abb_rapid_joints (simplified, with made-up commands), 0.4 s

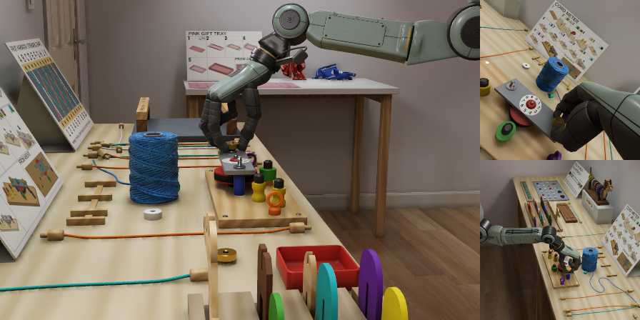R joints 8 8 90 16 -65 -28, 623 -9 83, 0 0 -100, 96 29 0, 18, tips 20 38 147, 31 74 149, 8 76 148, -13 52 68. Torso joints 784. Camera 514 1229 318, 7 -97 -21, -100 -8 1
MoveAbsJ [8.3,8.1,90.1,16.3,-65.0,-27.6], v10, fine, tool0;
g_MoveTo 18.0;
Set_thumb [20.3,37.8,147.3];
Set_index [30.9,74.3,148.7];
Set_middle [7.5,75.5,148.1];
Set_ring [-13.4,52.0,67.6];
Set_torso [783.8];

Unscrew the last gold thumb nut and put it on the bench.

MoveAbsJ [13.1,15.8,79.7,32.0,-77.2,-62.1], v200, fine, tool0;
g_MoveTo 3.0;
Set_thumb [24.1,74.0,131.8];
Set_index [28.2,59.0,143.2];
Set_middle [7.1,58.7,140.7];
Set_ring [-13.4,52.1,67.6];
